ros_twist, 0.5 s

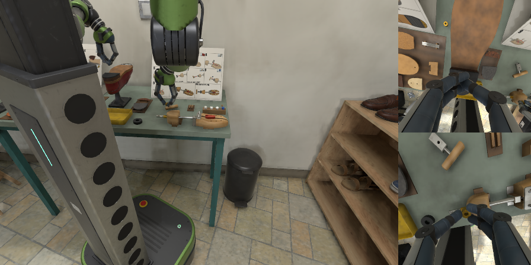R 322 33 892, 0 1 -100, 33 -94 -1, 7, tips 0 -13 145, 12 12 146, -12 12 147. L 310 367 1027, 0 0 -100, 54 -84 0, 0, tips 0 0 142, 12 0 145, -12 -2 145. Base. Camera -292 -503 1265, 72 42 -56, 52 -86 2

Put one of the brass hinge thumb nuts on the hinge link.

right_twist: {linear: {x: 0.031, y: -0.153, z: -0.002}, angular: {x: 0.00, y: 0.00, z: 0.59}}
right_gripper: {position: 0.000}
right_thumb: {thumb_x: 0.000, thumb_y: 0.000, thumb_z: 0.000}
right_index: {index_x: 0.000, index_y: 0.000, index_z: 0.000}
right_middle: {middle_x: 0.000, middle_y: 0.000, middle_z: 0.000}
left_twist: {linear: {x: 0.000, y: 0.000, z: 0.000}, angular: {x: 0.00, y: 0.00, z: 0.00}}
left_gripper: {position: 0.001}
left_thumb: {thumb_x: 0.000, thumb_y: 0.000, thumb_z: 0.000}
left_index: {index_x: 0.000, index_y: 0.000, index_z: 0.000}
left_middle: {middle_x: 0.000, middle_y: 0.000, middle_z: 0.000}
cmd_vel: {linear: {x: 0.000, y: 0.000}, angular: {z: 0.000}}
